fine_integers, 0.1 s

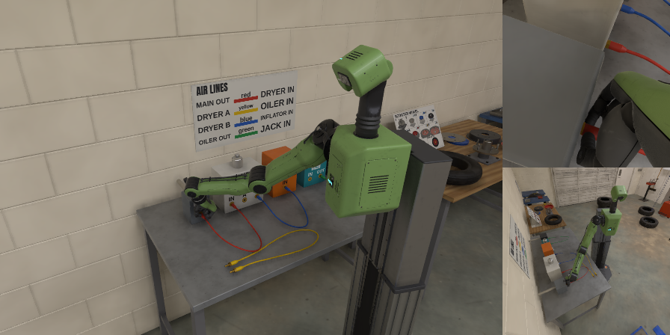R 496 -522 36, 34 -19 -92, -92 -26 -28, 2, tips 15 35 105, 18 58 108, 7 45 63, -10 43 55. Base. Camera 565 876 986, -19 -87 -45, -98 21 0
49581,-52204,3587,-23738,18700,-6077,158,1511,3524,10538,1822,5815,10846,654,4549,6268,-1002,4316,5523,0,0,0

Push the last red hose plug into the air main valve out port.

49643,-52414,3573,-23743,18703,-6051,0,1938,5314,9549,2228,3873,9582,656,4547,6276,-999,4295,5545,10,0,-7
